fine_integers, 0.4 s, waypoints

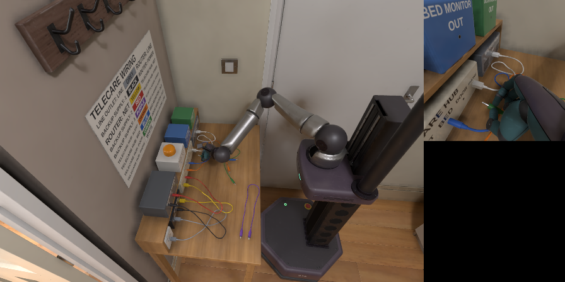R 621 -111 839, 54 1 -84, 2 -100 0, 0, tips 17 36 106, 19 55 108, 7 45 63, -10 43 56, -22 42 51. Base. Camera 394 685 1845, 14 -67 -73, -99 -13 -6
62075,-11089,83893,-30095,-279,-8816,0,1745,3577,10650,1863,5454,10845,679,4472,6287,-1027,4306,5556,-2173,4151,5103,0,0,0

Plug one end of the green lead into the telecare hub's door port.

65392,-11291,81604,-30111,-333,-8735,41,1844,4871,9944,2163,4274,10058,677,4476,6282,-1042,4335,5504,-2132,4146,5117,-2,-1,-1
